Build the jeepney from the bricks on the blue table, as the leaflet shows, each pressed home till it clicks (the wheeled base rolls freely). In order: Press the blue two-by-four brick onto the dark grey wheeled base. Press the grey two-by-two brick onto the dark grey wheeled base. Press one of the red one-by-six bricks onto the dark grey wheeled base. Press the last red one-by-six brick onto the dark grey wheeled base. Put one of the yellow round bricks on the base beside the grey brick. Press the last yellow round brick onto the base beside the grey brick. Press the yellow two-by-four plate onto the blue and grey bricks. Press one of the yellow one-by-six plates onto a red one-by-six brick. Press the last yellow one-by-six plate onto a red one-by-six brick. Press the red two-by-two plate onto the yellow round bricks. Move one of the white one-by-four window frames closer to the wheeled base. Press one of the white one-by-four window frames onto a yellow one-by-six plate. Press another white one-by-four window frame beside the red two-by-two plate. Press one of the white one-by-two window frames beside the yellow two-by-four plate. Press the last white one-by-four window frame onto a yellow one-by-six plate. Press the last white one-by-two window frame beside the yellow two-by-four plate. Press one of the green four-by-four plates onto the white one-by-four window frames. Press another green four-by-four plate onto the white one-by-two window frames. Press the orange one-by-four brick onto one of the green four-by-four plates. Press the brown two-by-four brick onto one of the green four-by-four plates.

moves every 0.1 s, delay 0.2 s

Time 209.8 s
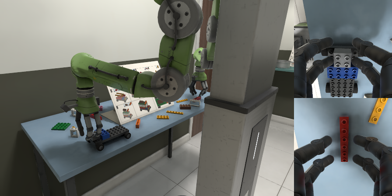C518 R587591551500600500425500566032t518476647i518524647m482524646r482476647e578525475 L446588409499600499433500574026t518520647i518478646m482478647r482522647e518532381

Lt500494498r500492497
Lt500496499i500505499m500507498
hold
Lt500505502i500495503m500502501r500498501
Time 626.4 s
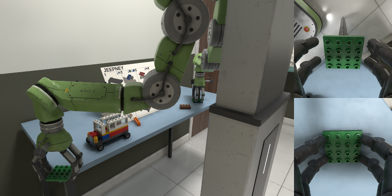C518 R587599547501600500496500400052t519466646i518534647m482534647r482466647e578525471 L433601372500600501400500504076t518546646i518454646m482454647r482546647e509533371

hold
Lt500497500i500503500m500503500r500497500
Ri500499501m500499500 Lt500491500i500509500m500509500r500492500
Rr500500501 Lt500492500i500507500m500507500r500493500
Rt499501501 Lt500493500i500510500m500510500r500490500
Ri500499500r500501501 Lt500499500i500502500m500502500r500498500
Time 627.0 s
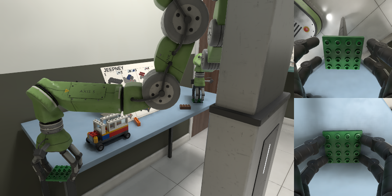C518 R587599547501600500496500400052t519466646i518534647m482534647r482466646e578525471 L433601372500600501400499504066t518541646i518458646m482458647r482542647e509533371

Li500500501
R500502498 Lt500490499i500513498m500514498r500486498
Lt500480496i500528494m500527494r500472494
Lt500474493i500537488m500537488r500463488
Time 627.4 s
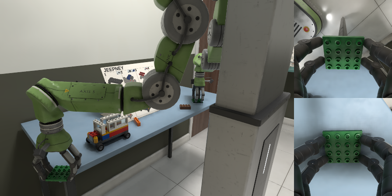C518 R587599547501600500496500400052t518466647i518534647m482534647r482466647e578525471 L433601372499600501400499504060t518538647i518462647m482462647r482538647e509533371

Lt500476494i500534490m500534490r500466490
Rt500501499i500499499 Lt500479495i500531492m500531492r500469492
Lt500481496i500528493m500528493r500472493
Rm500500499 Lt500483496i500526494m500526494r500475494
Rt501501500r500501500 Li500525494m500524494r500476494
Lt500484497i500524495m500524495r500477495
Li500523495m500523495
Rm500500501 Lt500485497
Lr500478495
L501499499
Rr500501499 L501497499
L500495499
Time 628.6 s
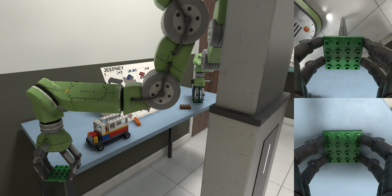C518 R587599547501600500496500400052t519466647i518534646m482534647r482466647e578526471 L433601372500600501400499504058t518537646i518463646m482463646r482537646e509533371

Rt499501500i500500501 L500493500
Rr500501500 L502487502500501500500
L504481505500503500500
L505475509500506500500
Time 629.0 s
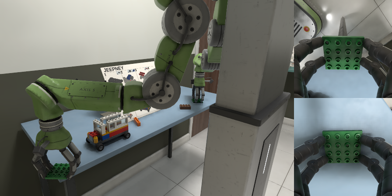C518 R587599547501600500496500400052t518466647i518534647m482534647r482466646e578525471 L433598372499600501400499505058t518537646i518463646m482463646r482537646e510532371

L506471513500508500500
L507469515500510500500
L508470516500510499500e502497497
Rr500501501 L509472519500511499500
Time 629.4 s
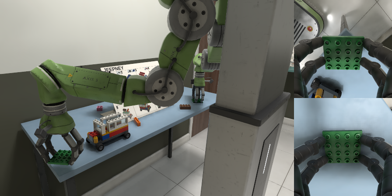C518 R587599547501600500496500400052t518466647i518534647m482534647r482466646e578525471 L435586377499600500401499516058t518537646i518463646m482463646r482537646e512530370

Rt501501500 L510476522500513499500
L512481526501514500500
L514486529501515500500
Ri500499499 L515490531500515499500
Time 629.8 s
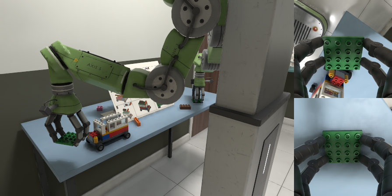C518 R587599547501600500496500400052t519466647i518534647m482534647r482466647e578526471 L440576386499600500406499533058t518537646i518463646m482463646r482537646e513528368

L515493532500516499500
L515495531501516500500
L515496530501515500500
Re500499500 L514498528501513500500e494503497
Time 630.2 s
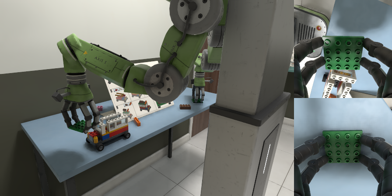C518 R587599547501600500496500400052t519466647i518534646m482534647r482466647e578526471 L446572400498600500416499554058t518537646i518463646m482463646r482537646e513527365

L513499525501511499500
Rt499501500 L513501521501508499500
L512502518501506500500
L511503516500505500500
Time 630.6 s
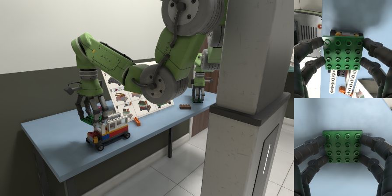C518 R587599547501600500496500400052t519466647i518534646m482534647r482466647e578526471 L452572411499600500425499567058t518537646i518463646m482463646r482537646e511527364

Ri500499501 L510503514500504500500
L510504513501504499500
L509504511501503499500
L506502508501502500500
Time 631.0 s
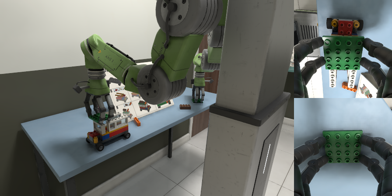C518 R587599547501600500496500400052t518466647i518534647m482534647r482466647e578526471 L456574417498600500430499572058t518537646i518463646m482463646r482537646e509528363

L504501505
Rt501501500
hold
Rr500500499
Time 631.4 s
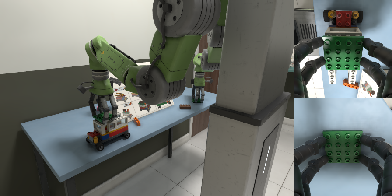C518 R587598547501600500496500400052t518466647i518534647m482534647r482466647e578525471 L458574420498600501431498573058t518537646i518463646m482463646r482537646e509528363

hold
Ri500499499m500499499
L500500499
hold
L499501499499501500500
Rm500499500r500500501 L499502499
L500502499
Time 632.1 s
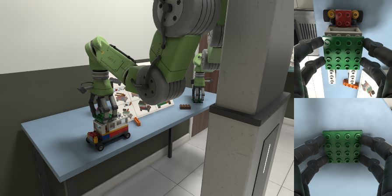C518 R587599547501600500496500400052t519466647i518534646m482534646r482466646e578525471 L458575420499600500432499573058t518537646i518463646m482463646r482537646e509528364

Rt499500499 L500502499500500499500
Ri500499501m500499501
L500501499
Rt500501500
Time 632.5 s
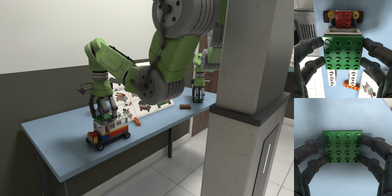C518 R587599547501600500496500400052t518466646i518534646m482534646r482466646e578526471 L458576420500600500432500573058t518537646i518463646m482463646r482537646e508528364

hold
Rt501500501
hold
hold
Rm500501500
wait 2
Rt500501500i500500499 L500501500
hold
L500501499
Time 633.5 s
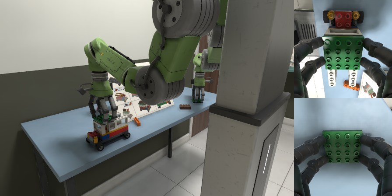C518 R587599547501600500496500400052t519466647i518534647m482534647r482466647e578525471 L458576420500600500432500573058t518537646i518463646m482463646r482537646e508528364

Rr500501501
Rt499501500 L500501499
hold
Rm500499500 L501501499
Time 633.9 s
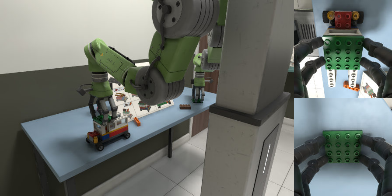C518 R587599547501600500496500400052t519466647i518534646m482534647r482466647e578525471 L458576420500600500432500573058t518537646i518463646m482463646r482537646e508528364

Ri500500501
hold
Rr500500499 L500501499
hold
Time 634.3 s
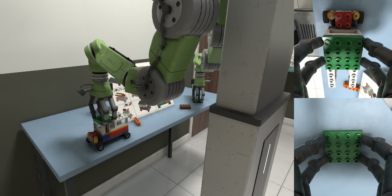C518 R587598547501600500496500400052t518466647i518534647m482534647r482466647e578525471 L458577420499600500432500573058t518537646i518463646m482463646r482537646e508528364

Rt501500500
hold
hold
Rt500500499i500499500 L500500499
L500499499t500488498i500518497m500517497r500483497
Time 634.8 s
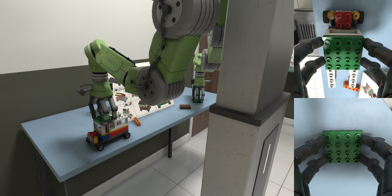C518 R587599547501600500496500400052t519466647i518534647m482534647r482466646e578525471 L458577420499600500432500573058t518537646i518463646m482463646r482537646e508528364

Rr500500501 Lt500496499i500506499m500506499r500494499
Lt500501500i500499500m500499500r500501500
Rt500501500 Lt500501500i500499500m500499500r500501500
Lt500502500i500498500m500498500r500502500
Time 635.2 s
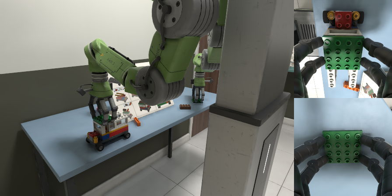C518 R587599547501600500496500400052t518466646i518534647m482534647r482466647e578525471 L458576420500600500432500573061t518539646i518461646m482461646r482539646e508528364

Rt500500501 Lt500502500i500498500m500498500r500502500
Lt500506500i500495500m500495500r500505500
Lt500507500i500493500m500493500r500506500
Lt500505500i500495500
Rt500501500 Lm500497500
hold
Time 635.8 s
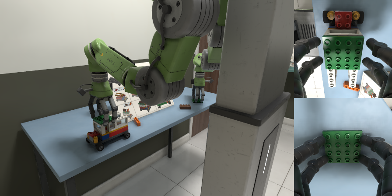C518 R587599547501600500496500400052t518466647i518534647m482534647r482466647e578525471 L458576420500600500432500573074t518545646i518455646m482455646r482545646e508528364

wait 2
L500499500
L500497500
L500495499
Rr500500499 L501494499
L501493499
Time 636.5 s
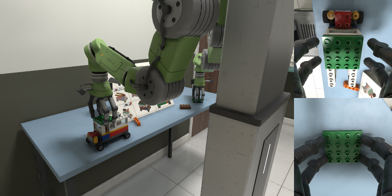C518 R587599547501600500496500400052t518466647i518534647m482534647r482466647e578525471 L458576420500600500432500573075t518546646i518455646m482454646r482545646e508528364

L500493499
Ri500500499 L500493500
L500494500
Rr500500501 L500495499
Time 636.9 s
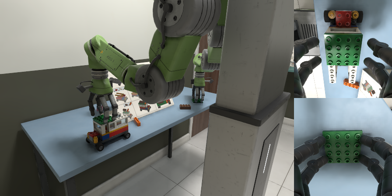C518 R587599547501600500496500400052t518466647i518534647m482534647r482466646e578525471 L458573420499600500432500573075t518546646i518455646m482454646r482545646e508527364

hold
Rt500501499
Ri500500501 L501499499
Lt500494500i500506500m500506500r500494500
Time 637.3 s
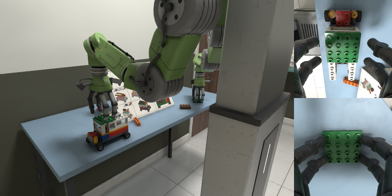C518 R587599547501600500496500400052t518466647i518534646m482534647r482466646e578525471 L458571420499600500432500573075t518546646i518455646m482454646r482545646e508526364

Rt500501500 Lt500488500i500511500m500511500r500489500
Rr500501500 Lt500488500i500512500m500512500r500488500
Lt500488500i500512500m500512500r500488500
Lt500488500i500512500m500512500r500488500
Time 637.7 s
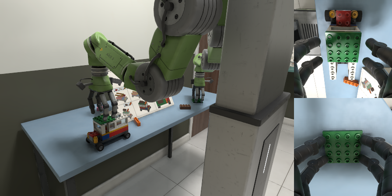C518 R587599547501600500496500400052t518466646i518534647m482534647r482466647e578525471 L458571420500600500432500573061t518538646i518461646m482461646r482539646e508526364

Lt500498500i500504500m500504500r500496500
Lt500490498i500515497m500515497r500485497
Ri500499500 Lt500497500i500503500m500503500r500497500
Lt500494499i500508498m500508498r500492498
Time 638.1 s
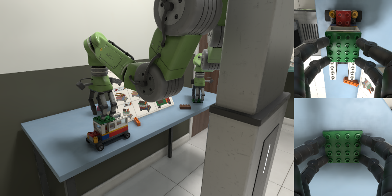C518 R587599547501600500496500400052t518466646i518534647m482534647r482466646e578525471 L458571420500600500432500573040t518528646i518472647m482472647r482528646e508526364

Rt500501501 Lt500487497i500517495m500517495r500483495
Lt500501501i500498501m500499501r500502501
hold
hold
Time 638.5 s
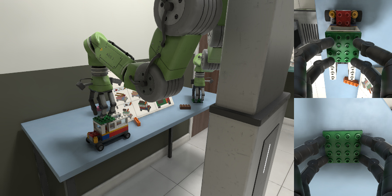C518 R587599547501600500496500400052t518466647i518534647m482534647r482466646e578525471 L458571420500600500432500573015t518517644i518485643m482485643r482514643e508526364

Li500495501r500505501
hold
Lm500499500
Rt500500499r500500501
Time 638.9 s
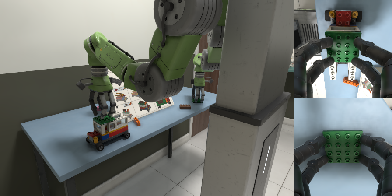C518 R587599547501600500496500400052t518466647i518534647m482534647r482466647e578525471 L458571420500600500432500573031t518524647i518476646m482476647r482524646e508526364

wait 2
L500500499
L500501499
Rt500501500 L500502499
L500502499
Rr500501500 L500502499
L500503499
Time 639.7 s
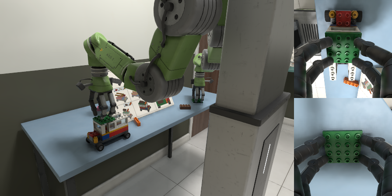C518 R587599547501600500496500400052t518466646i518534647m482534647r482466647e578525471 L458572420500600500432500573031t518524647i518476646m482476647r482524646e508527364

L500503499
L500503499
Rr500500499 L501504498
L501505498
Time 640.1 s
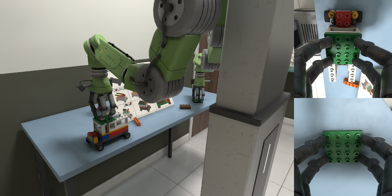C518 R587599547501600500496500400052t518466646i518534647m482534647r482466647e578525471 L458573420499600500432500573031t518523647i518476646m482476646r482524646e508527364

L501506498
Rt500501501 L501507498r500500501
R500501498 L501508498t500501500i500500501
Lm500500501
Rr500501501 L501508498
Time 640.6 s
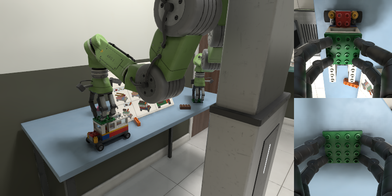C518 R587599547501600500496500400052t518466647i518534647m482534647r482466646e578525471 L458573420499600500432499573031t518524647i518476646m482476646r482524646e508527364

Lm500499501
Lm500499501
Rt500501499
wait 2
L501509498
